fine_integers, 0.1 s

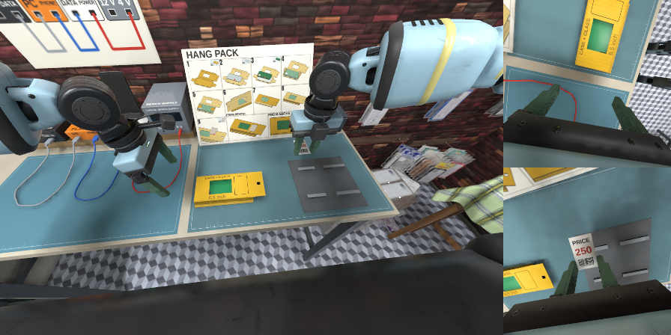R 510 -196 93, 0 0 -100, 0 -100 0, 36. L 464 182 90, 0 -21 -98, -100 0 0, 97. Base. Head -6 52. Camera 189 -8 444, 61 -6 -79, -11 -99 0
50966,-19610,9286,31383,27,35,3558,46381,18177,8994,21129,-21079,2151,9739,0,0,0,-1057,9063

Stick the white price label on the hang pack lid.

48967,-14777,8786,31425,38,9,3339,46414,18162,9124,21132,-21084,2188,9739,-11,-15,-1,-1058,9057
